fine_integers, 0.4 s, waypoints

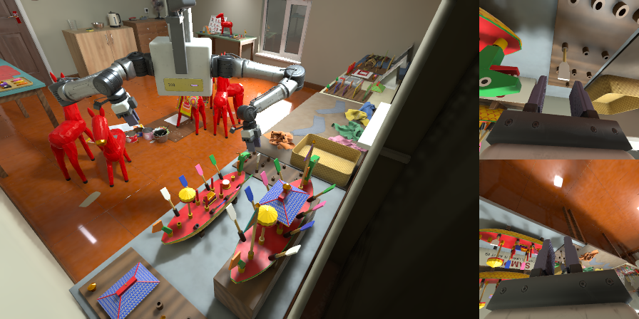R 473 -157 1080, -13 24 -96, -99 -14 10, 20. L 423 367 911, 22 26 -94, -77 64 0, 41. Base. Camera 1337 208 1552, -78 8 -62, 6 100 4
47283,-15746,107954,-22666,19931,3959,1965,42283,36713,91128,-11992,25474,2083,4128,0,0,0

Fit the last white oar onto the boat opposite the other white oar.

47297,-15737,107954,-22669,19935,3956,2022,43021,39261,85029,-11992,25456,2096,4128,-2,8,-1
